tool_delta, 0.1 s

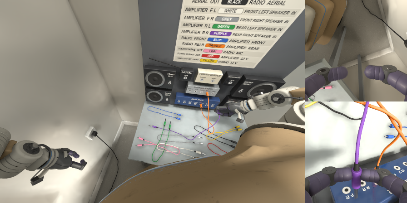R 417 573 372, -43 86 28, -86 -48 17, 6, tips 0 -12 129, 0 12 129. L -328 537 101, 11 98 18, -85 0 53, 21, tips 0 19 130, 0 -19 131. Base. Head -26 50. Camera 712, 0 77 64, 100 0 0

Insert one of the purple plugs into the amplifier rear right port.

R491507545501497501494t500515490i500478485 L500500500500500500501t500500500i500500500 B500500500 E500500
